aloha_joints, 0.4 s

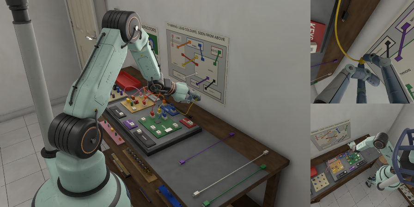R joints -28 39 109 61 -37 -43, 615 195 136, 80 -14 -58, 60 9 80, 22, tips 0 28 102, 13 3 146, -14 4 146. Torso joints 320. Base. Camera -115 -676 758, 43 76 -49, 84 -53 -8
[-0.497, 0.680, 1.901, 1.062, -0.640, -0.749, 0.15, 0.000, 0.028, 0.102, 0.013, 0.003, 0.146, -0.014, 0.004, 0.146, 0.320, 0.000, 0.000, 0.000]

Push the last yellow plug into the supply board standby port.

[-0.422, 0.527, 2.037, 0.373, -0.401, -0.567, 0.05, 0.000, 0.028, 0.102, 0.002, 0.001, 0.141, -0.003, 0.002, 0.141, 0.320, 0.000, 0.000, 0.000]
